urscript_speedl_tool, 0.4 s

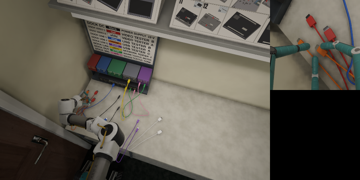R -359 1060 490, 11 82 56, -16 57 -81, 26, tips 0 -19 200, 17 10 200, -17 10 199. Base. Camera 1097, 1 88 47, 100 -1 0

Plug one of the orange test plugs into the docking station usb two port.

speedl(in_tool([-0.002, 0.040, 0.021, 0.01, -0.01, -0.01]), a=5)
rq_move(216)
set_thumb([0.000, 0.000, 0.000])
set_index([0.000, 0.000, 0.000])
set_middle([0.000, 0.000, 0.000])
set_base([0.000, 0.000, 0.000])
